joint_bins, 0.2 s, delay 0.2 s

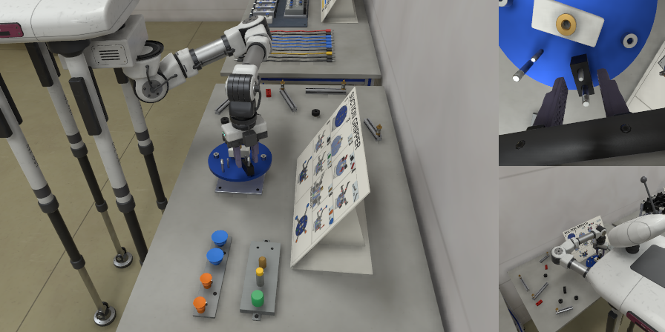R joints -23 105 81 122 73 90 -34, 544 -255 119, 0 0 -100, 91 41 0, 38. Torso joints 607. Base. Camera 607 -1133 820, -5 77 -63, 100 2 -5

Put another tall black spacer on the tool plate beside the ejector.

111 131 115 131 118 135 130 87 128 128 128 128
